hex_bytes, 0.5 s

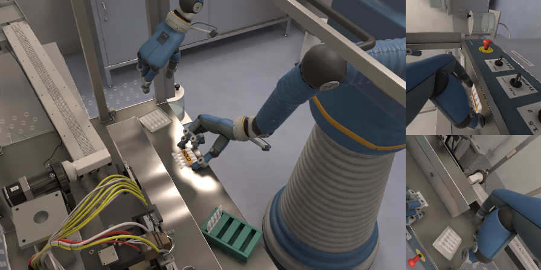R -164 941 1193, -18 97 18, -67 2 -74, 58, tips 26 17 198, 26 132 200, 11 70 119, -19 64 106. L -47 1136 1008, -73 57 -37, 45 0 -89, 62, tips 25 -14 198, 26 -135 199, 10 -70 120, -18 -65 107. Camera 1155, 0 72 70, 100 0 0

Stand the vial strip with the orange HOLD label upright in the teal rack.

8008008008008008009EF800800800800800800800800800800800800800800800800800800C678057777FA8048BA7FC8018017DE8008087DF
